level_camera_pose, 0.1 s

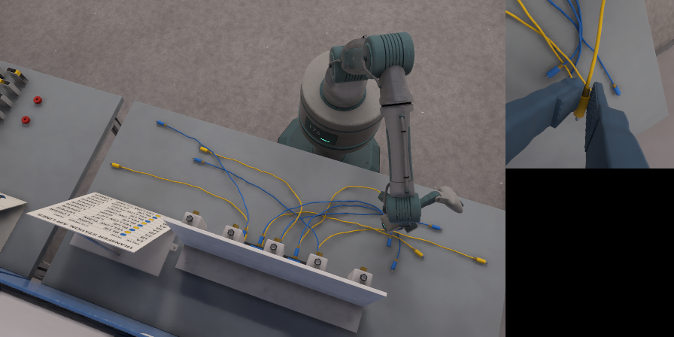R 390 1298 344, 28 95 12, 87 -30 39, 10. Base. Camera 1437, -4 93 37, 100 5 0
R597825336528595512587470539010 B500500500

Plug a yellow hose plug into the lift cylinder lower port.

R590819331528596506593471523005
